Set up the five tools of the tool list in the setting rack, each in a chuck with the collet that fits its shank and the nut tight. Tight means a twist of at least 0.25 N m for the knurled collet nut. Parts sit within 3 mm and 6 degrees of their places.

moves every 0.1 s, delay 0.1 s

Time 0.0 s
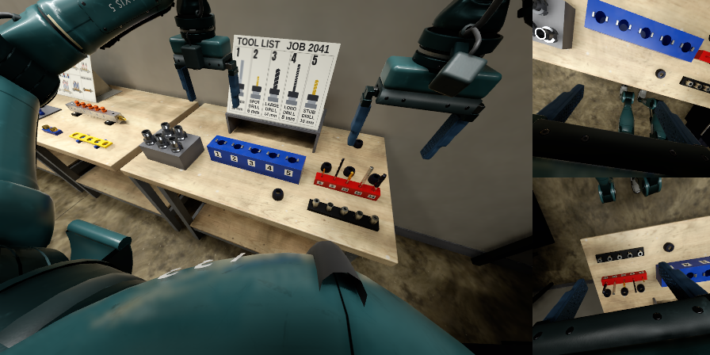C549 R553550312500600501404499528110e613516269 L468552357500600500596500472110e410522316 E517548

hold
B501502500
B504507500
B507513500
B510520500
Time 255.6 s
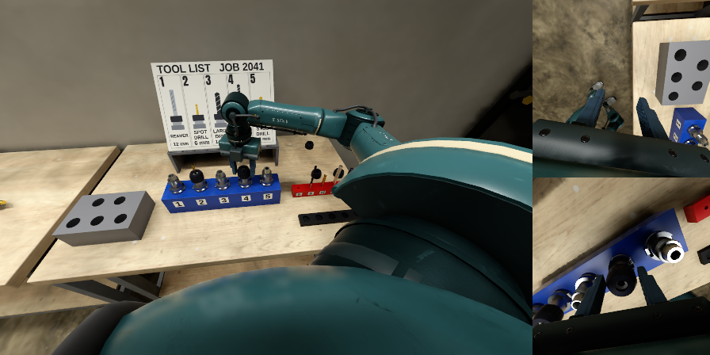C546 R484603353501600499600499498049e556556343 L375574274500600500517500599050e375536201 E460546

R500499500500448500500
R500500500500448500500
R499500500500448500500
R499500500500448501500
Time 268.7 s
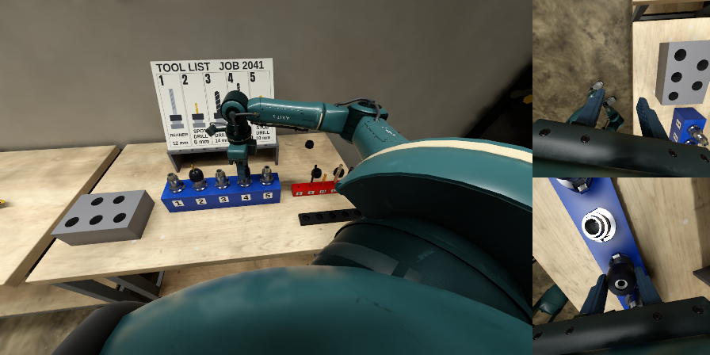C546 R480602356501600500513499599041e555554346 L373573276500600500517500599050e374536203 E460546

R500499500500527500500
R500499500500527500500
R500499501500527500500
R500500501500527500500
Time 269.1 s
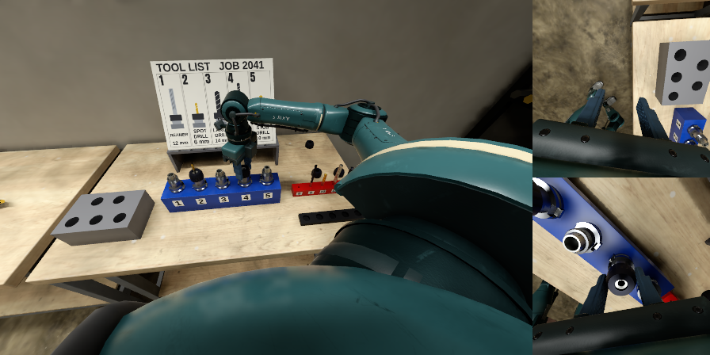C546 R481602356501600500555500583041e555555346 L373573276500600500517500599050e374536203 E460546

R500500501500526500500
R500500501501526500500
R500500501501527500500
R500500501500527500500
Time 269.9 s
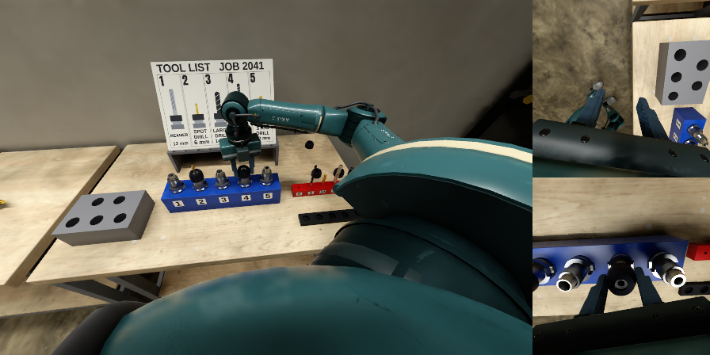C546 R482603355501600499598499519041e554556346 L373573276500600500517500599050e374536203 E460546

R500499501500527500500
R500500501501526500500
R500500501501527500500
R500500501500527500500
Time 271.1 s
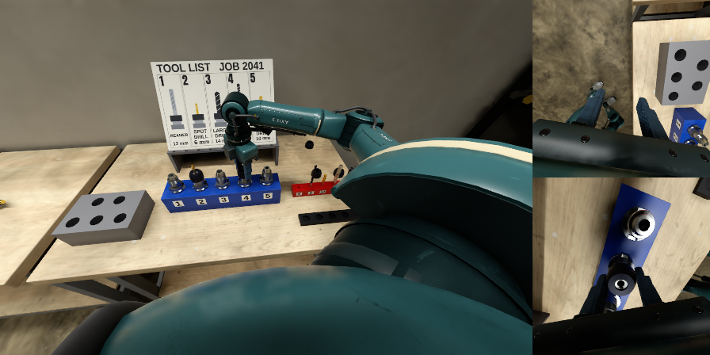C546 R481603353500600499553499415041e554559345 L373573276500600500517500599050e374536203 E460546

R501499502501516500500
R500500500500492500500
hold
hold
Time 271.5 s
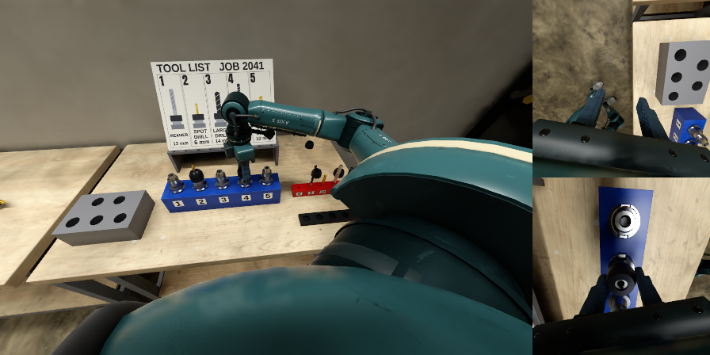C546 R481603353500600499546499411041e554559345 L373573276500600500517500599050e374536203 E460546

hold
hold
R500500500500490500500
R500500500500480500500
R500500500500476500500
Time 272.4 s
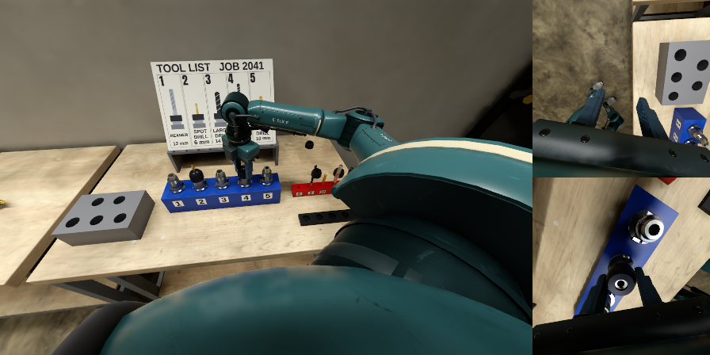C546 R481603353500600499575499434041e554558345 L373573276500600500517500599050e374536203 E460546

R500500500500500500515
hold
R500500500
hold
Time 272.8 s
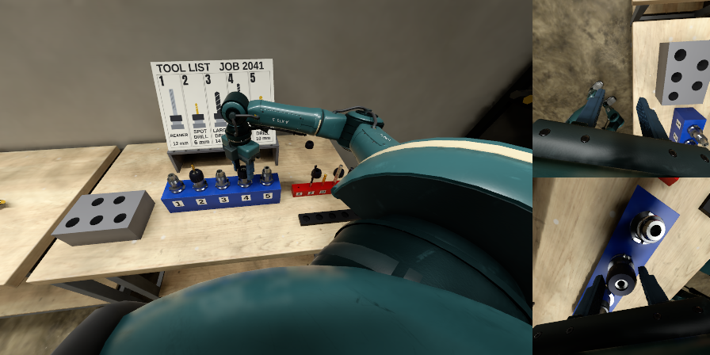C546 R482603353500600499575499434056e554558345 L373573276500600500517500599050e374536203 E460546

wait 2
R501496500
R501492500
R500486500
R499481500
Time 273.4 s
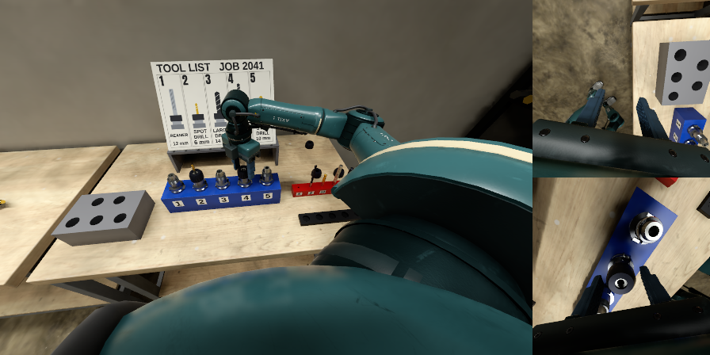C546 R482601353500600499575499434056e554557345 L373573276500600500517500599050e374536203 E460546

R501475500
R506471503
R519478510501497499500
R532488517503494498504
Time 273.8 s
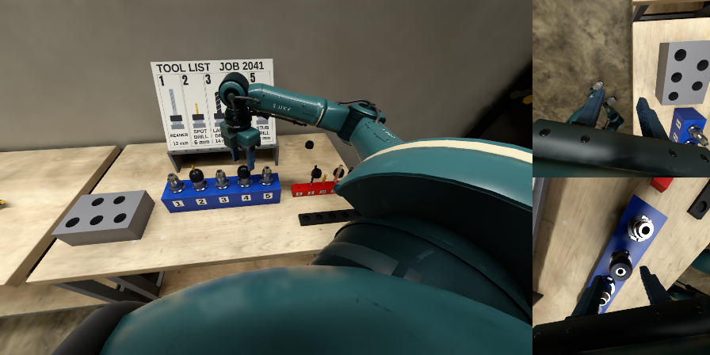C546 R484590355500600499575499434056e556553346 L373573276500600500517500599050e374536203 E460546

R539497521503494498500
R540500522503494498500
R540501522503493498500
R539501521504493498500
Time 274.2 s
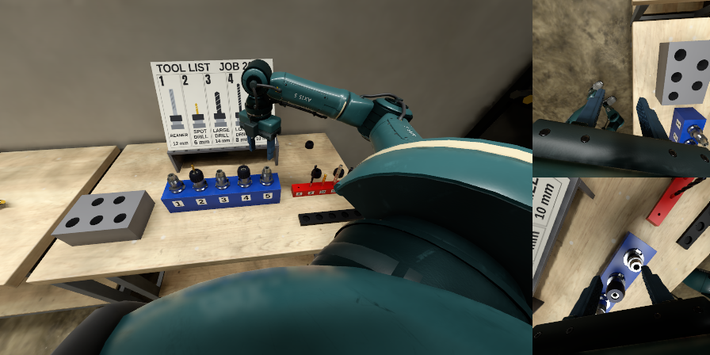C546 R500588363503600504581500442060e570550342 L373573276500600500517500599050e374536203 E460546

R539502521504494498500
R540502521503494498500
R540501521503494498500
R540500521503494498500
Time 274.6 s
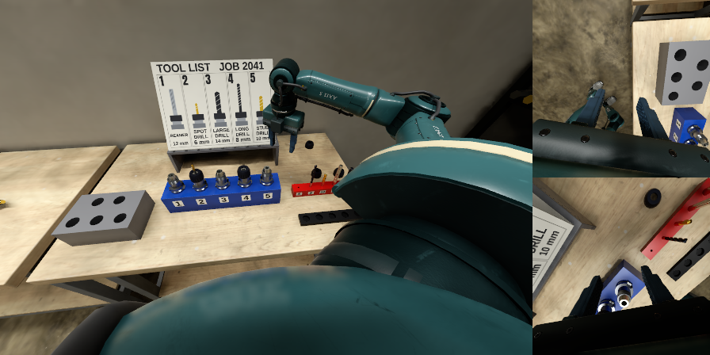C546 R518589373505599509587500450060e582546335 L373573276500600500517500599050e374536203 E460546

R540501521504493498500
R540501521504493498504
R539502522503494498500
R536503524504494498500
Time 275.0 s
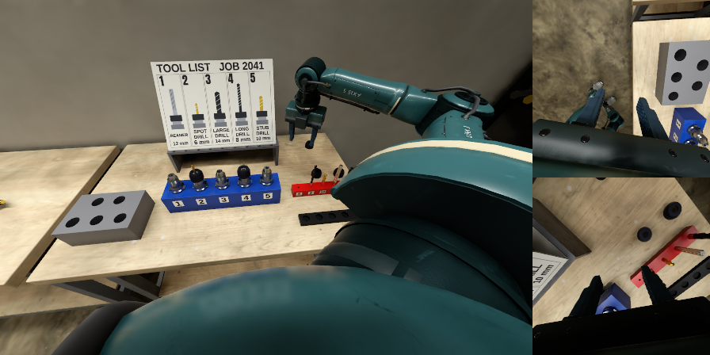C546 R533589381506599514591500458060e589543330 L373573276500600500517500599050e374536203 E460546

R531508528505493498497
R526512533506492498500
R519517538508492498500
R513521540508493498500
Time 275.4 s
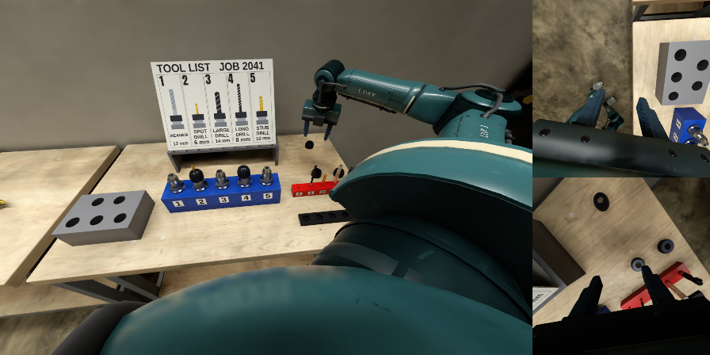C546 R547592393507597521595500468061e593541327 L373573276500600500517500599050e374536203 E460546

R509521540508493498500
R506521539509493498500
R505521539509493498500
R505521539508493498500
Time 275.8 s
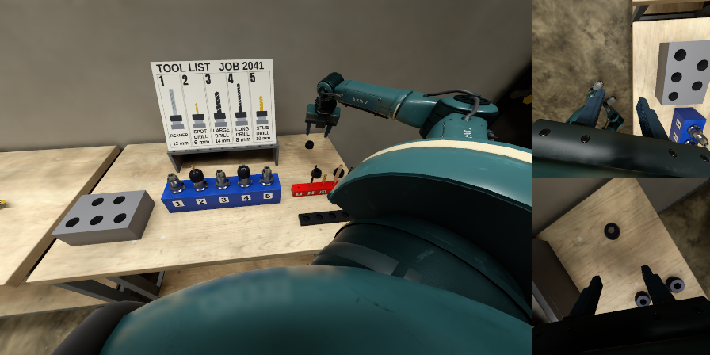C546 R552602413507593535598500480061e588546331 L373573276500600500517500599050e374536203 E460546

R505520539508493499500e484510511
R505520537509493499500
R504519532508495499500
R503523525505496499500
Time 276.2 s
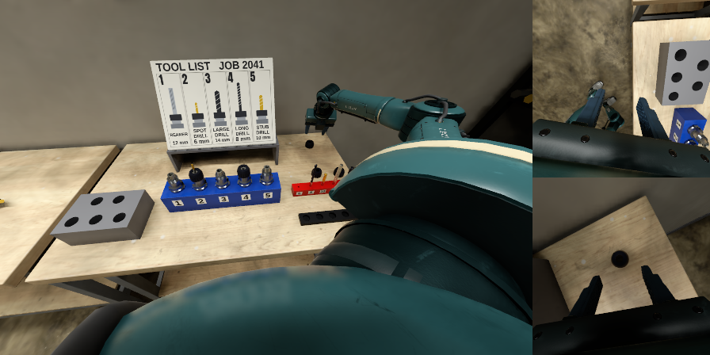C546 R555610429505589546599500490061e580550336 L373573276500600500517500599050e374536203 E460546

R500523517
R498521510502499500500
R497515505501500500500
R498511503
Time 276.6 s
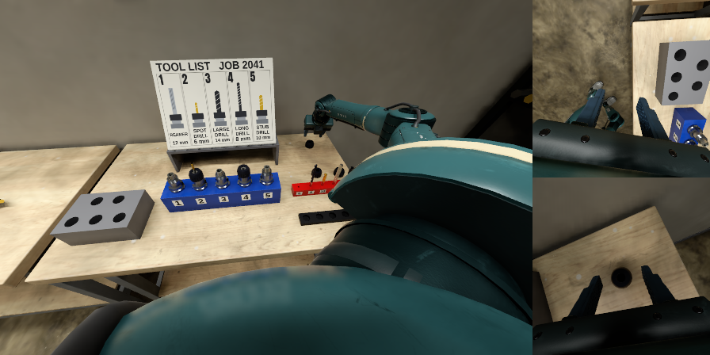C546 R556619435504587549600499493061e574555339 L373573276500600500517500599050e374536203 E460546

hold
hold
hold
hold
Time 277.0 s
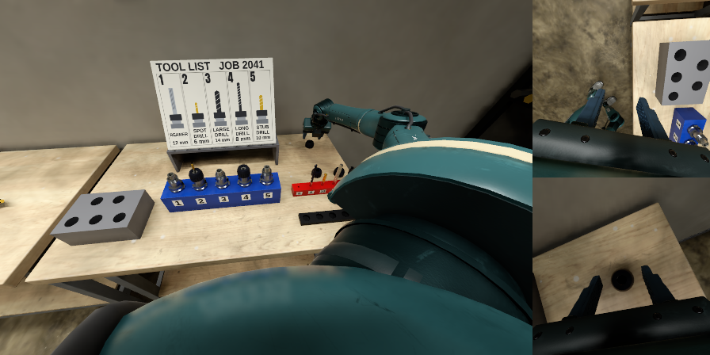C546 R555621436504587549600499492061e573555339 L373573276500600500517500599050e374536203 E460546

R499501500
R499503500
R498505499
R498507499
R498509499
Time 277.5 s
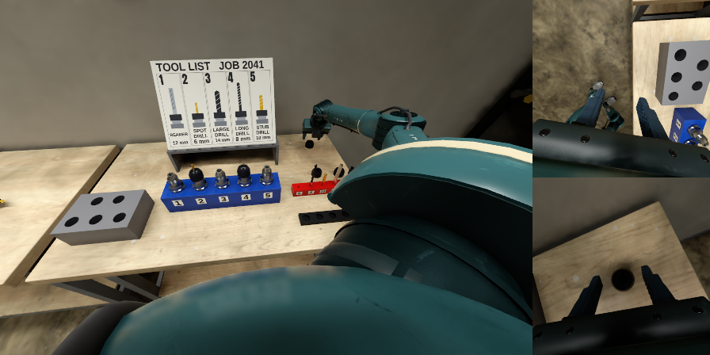C546 R555623436504587549600499492061e573556339 L373573276500600500517500599050e374536203 E460546

R499511499
R500511499
R500511500
R500509500
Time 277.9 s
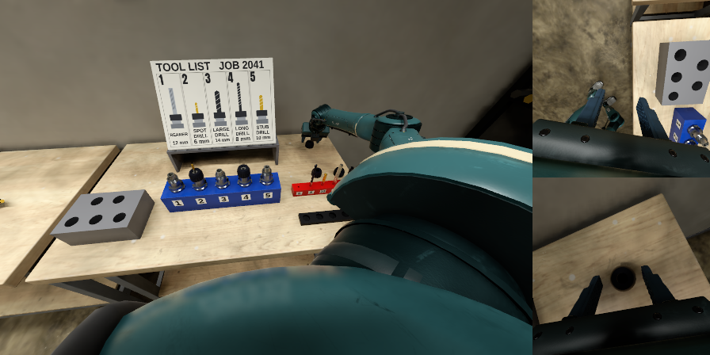C546 R554627435504587549600499492061e571558339 L373573276500600500517500599050e374536203 E460546

R500508500
R500506500
R499504500
hold
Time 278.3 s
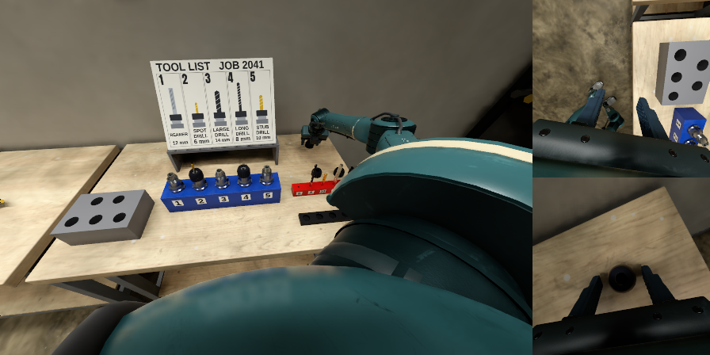C546 R554630435504587549600500492061e570559340 L373573276500600500517500599050e374536203 E460546

hold
hold
R501500500500500500491
R501500501
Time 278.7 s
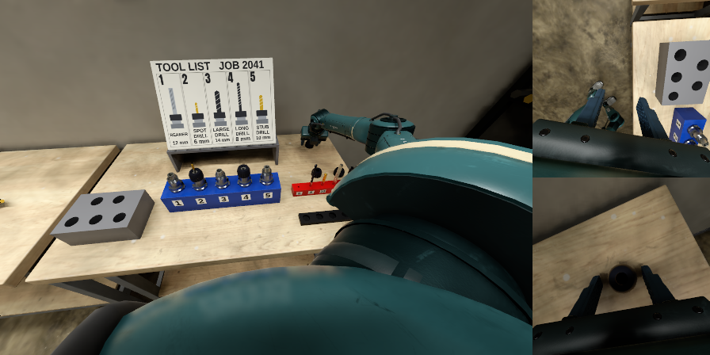C546 R554631435504587549600499492060e570559340 L373573276500600500517500599050e374536203 E460546

hold
hold
hold
R500500500500500500460
R500500500500500500460
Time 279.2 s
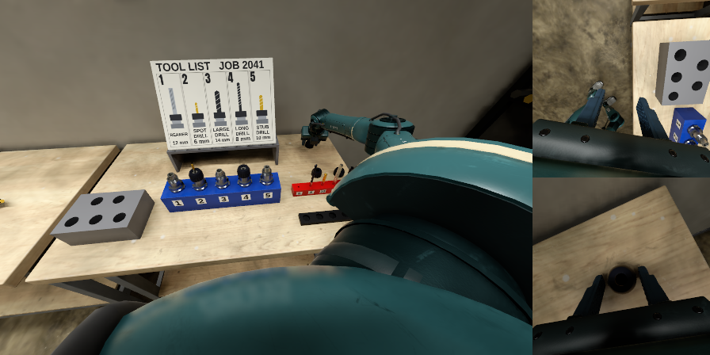C546 R554631436504587549600500492048e570559340 L373573276500600500517500599050e374536203 E460546

R500500500500500500460
R500500500500500500490
R500500500500500500490
R500500500500500500490
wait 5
R500497499
R500493499
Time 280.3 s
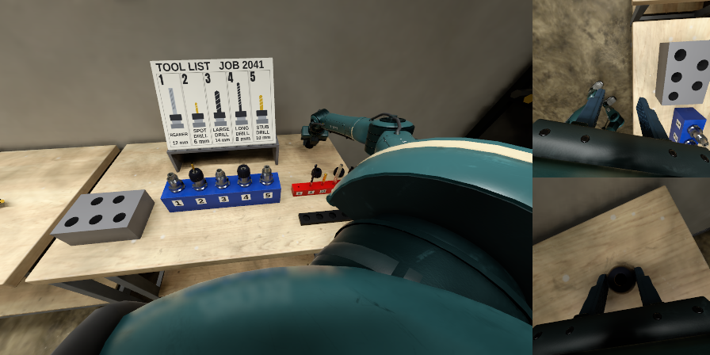C546 R554630436504587549600500492041e570559340 L373573276500600500517500599050e374536203 E460546

R500487499
R499482499
R500476498
R501470496
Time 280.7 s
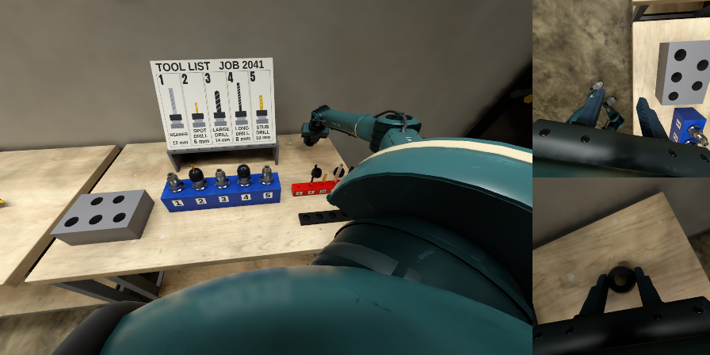C546 R554624435504587549600499492041e573556339 L373573276500600500517500599050e374536203 E460546

R501467489
R499466481
R497470473
R496474467
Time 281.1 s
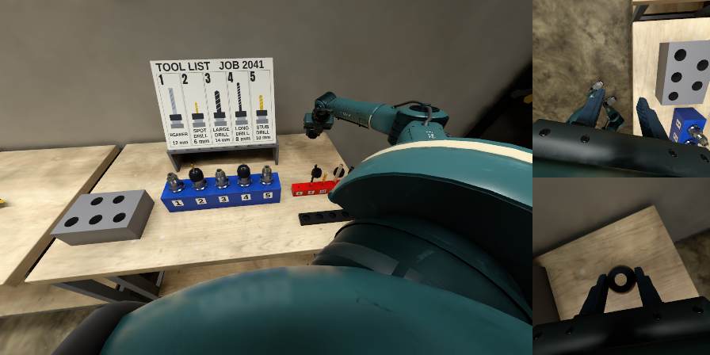C546 R554610429504587550600499492041e584548334 L373573276500600500517500599050e374536203 E460546

R496476463
R496475462
R495476461
R495477461
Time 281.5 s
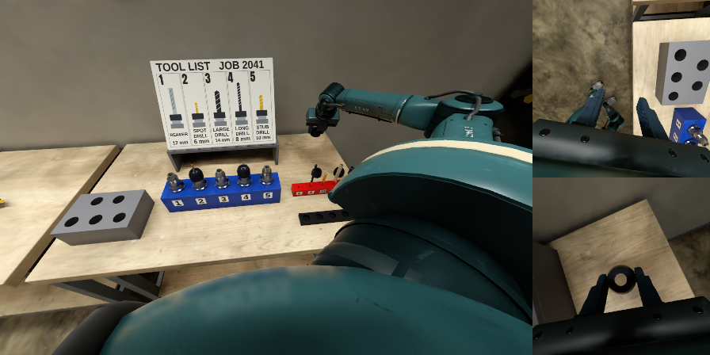C546 R552599413504587550600499492041e595540325 L373573276500600500517500599050e374536203 E460546

R495478462
R494477462
R490478462
R485479462
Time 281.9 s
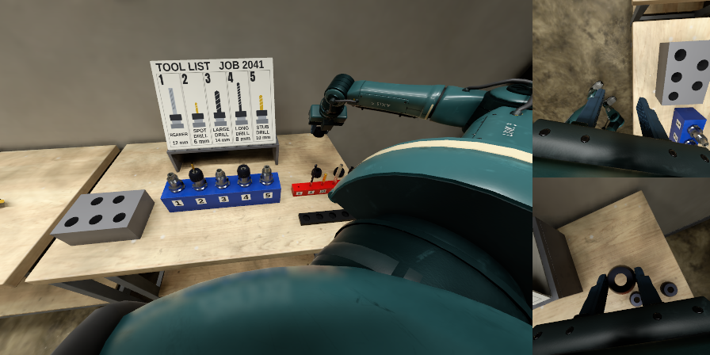C546 R550591399504587550600499492041e600535319 L373573276500600500517500599050e374536203 E460546

R479481463500499500500
R473484466500497500500
R469490469499495500500
R465494471499495500500
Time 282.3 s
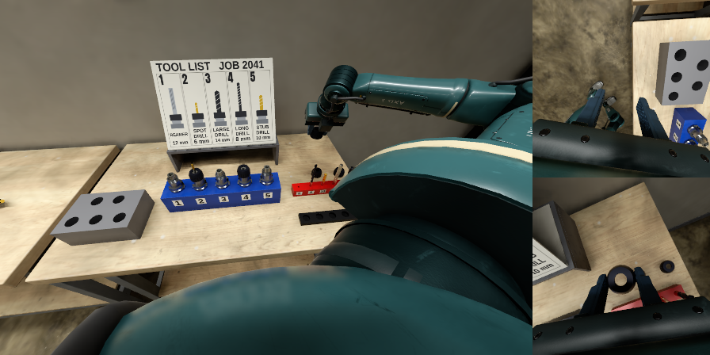C546 R540582382503586550600499495041e602533316 L373573276500600500517500599050e374536203 E460546

R461497475500495500500
R458498479500495500500
R458499481499495500500
R458498482500494500500e472515527
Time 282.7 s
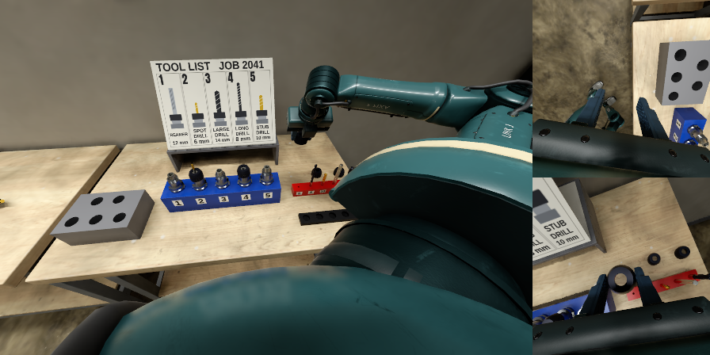C546 R526581372500587550600499502041e596538323 L373573276500600500517500599050e374536203 E460546

R459498481500494501500
R459499479500495501500
R458500479500495500500
R457500479500495500500e457515524
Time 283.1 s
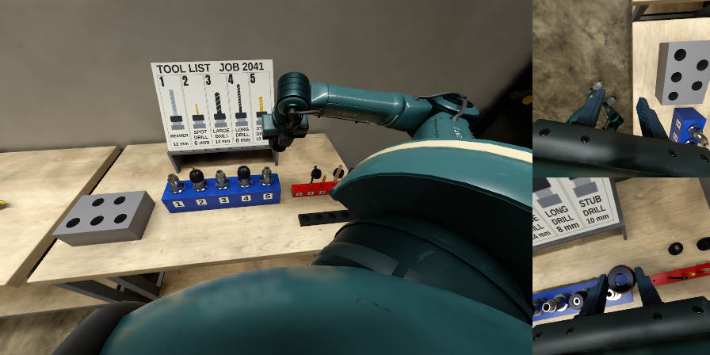C546 R507581361495587550599500511041e580548335 L375574274500600500517500599050e375536201 E460546

R459500479500495500500
R460499479500495500500
R459499479499495500500e454506514
R457500480500495500500e455494512
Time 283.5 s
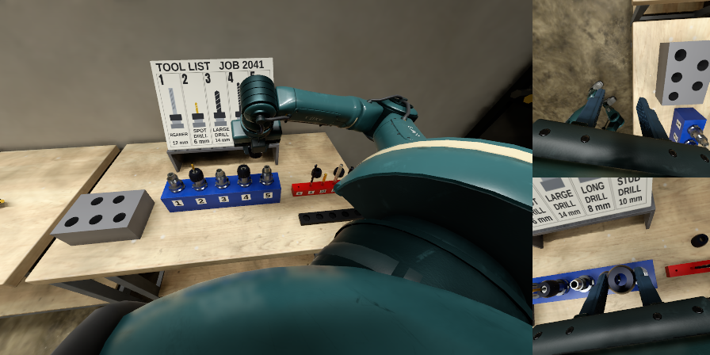C546 R488580354492587549598499518041e559551345 L373572276500600500517500599050e374536203 E460546

R456500483500495501500e458483510
R457501487500495501500e459484508
R457502491
R456502495e457490501
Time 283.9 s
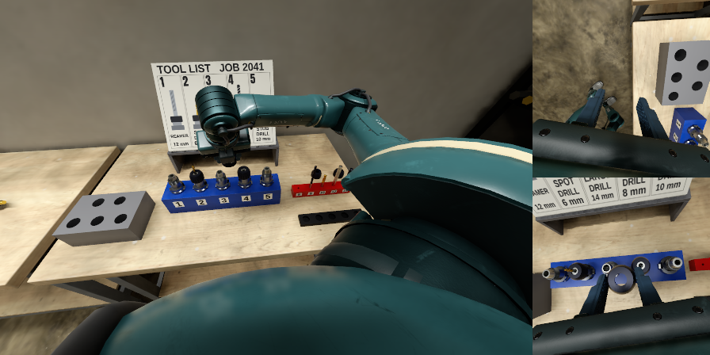C546 R471582346488587548597499525041e542548347 L375574274500600500517500599050e375538202 E460546

R456503499500499500500
R456505502
R455506503
R455504504
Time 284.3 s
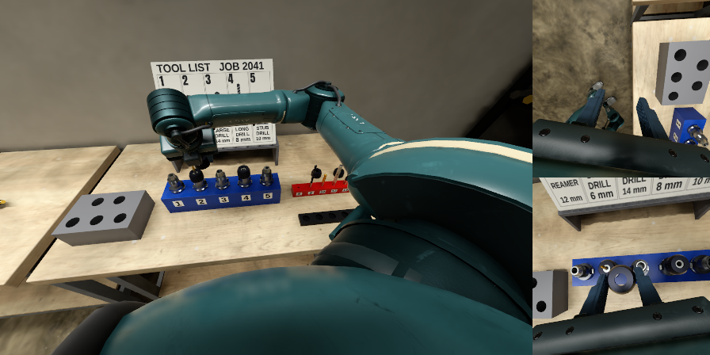C546 R449583348488587548597499525041e522545347 L373573276500600500517500599050e374536203 E460546

R456503504
R458503504
R466508503
R475513503
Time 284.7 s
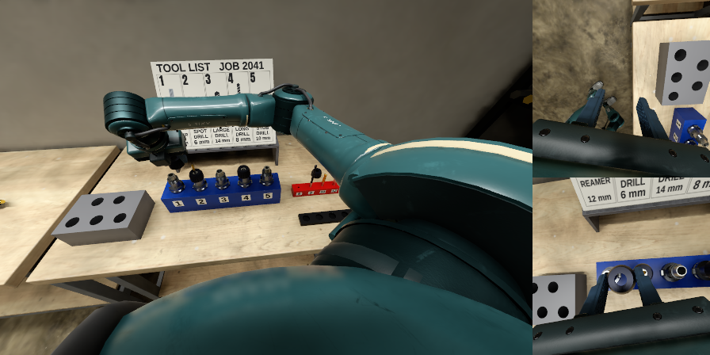C546 R431584349488587548597499525041e507545342 L373573276500600500517500599050e374536203 E460546

R486517502
R495518501
R500515500
R501510500
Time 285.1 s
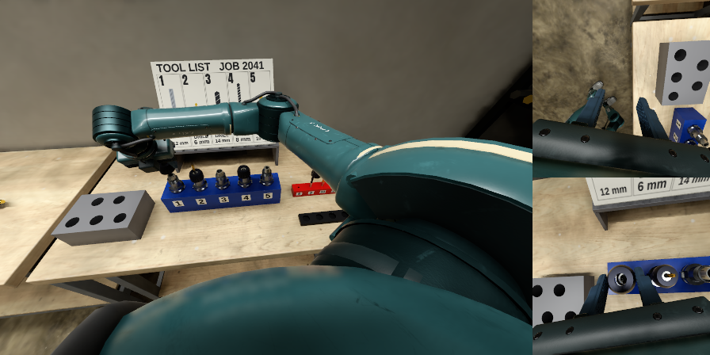C546 R426591349488587548597499526041e504549340 L373573276500600500517500599050e374536203 E460546

R500505500
hold
hold
hold
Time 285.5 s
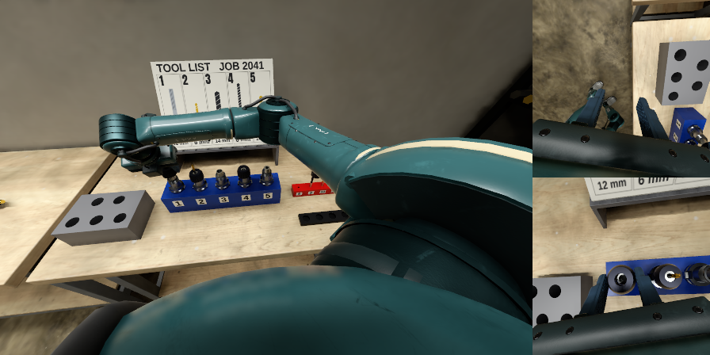C546 R426593350488587548597500526041e504549340 L373573276500600500517500599050e374536203 E460546

R501500500
hold
R500502500
R500503500
R500503500
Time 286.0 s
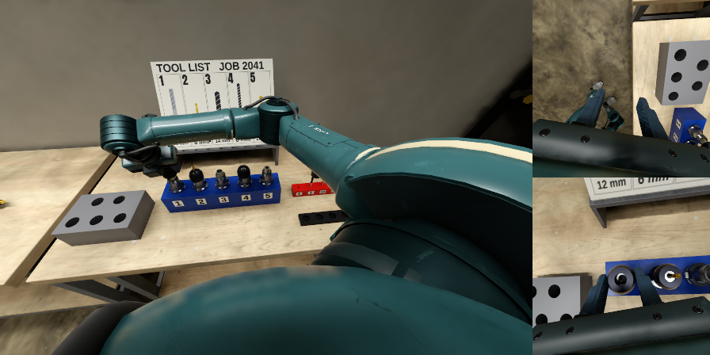C546 R426594350488587548597500526041e504550340 L373573276500600500517500599050e374536203 E460546

R500503501
R500503501
R500503500
R500503500
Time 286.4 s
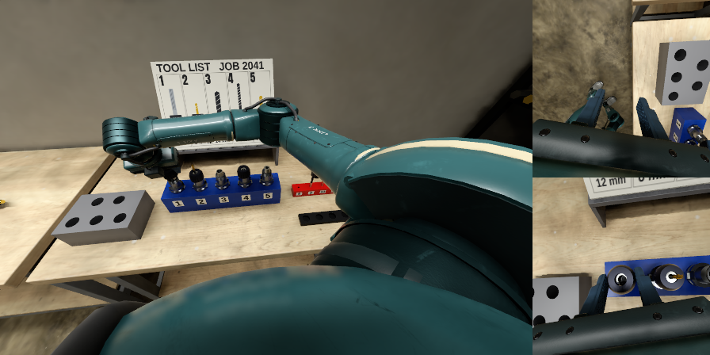C546 R426595350488587548597500526041e505550340 L373573276500600500517500599050e374536203 E460546

R500503500
R500504500
R500504500
R500504500e500498500
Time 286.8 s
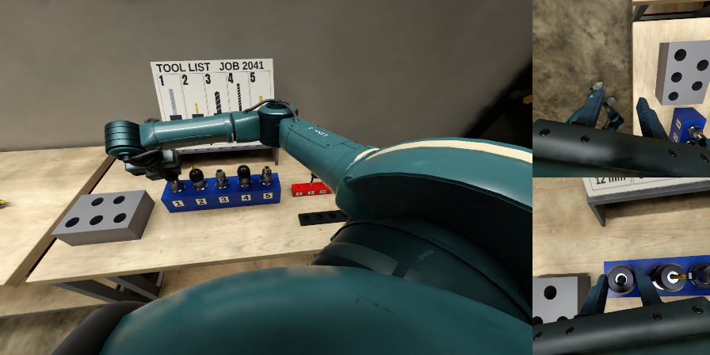C546 R426597350488587548597499526041e505551340 L373573276500600500517500599050e374536203 E460546

R500503500
R500503500
R501504500
R500500500
hold
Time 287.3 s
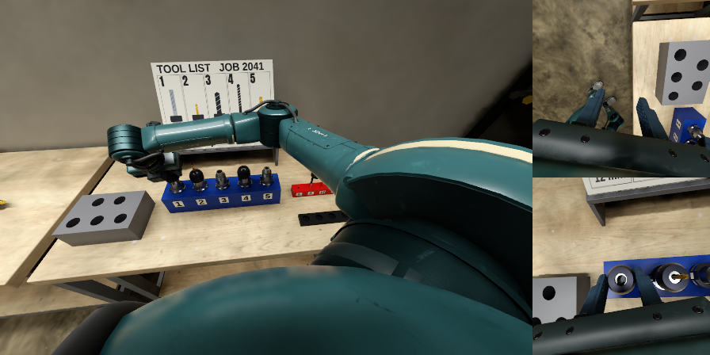C546 R428598348487587548597500526041e506551338 L375573274500600500517500599050e375536201 E460546

hold
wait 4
R501500500
R501500499
hold
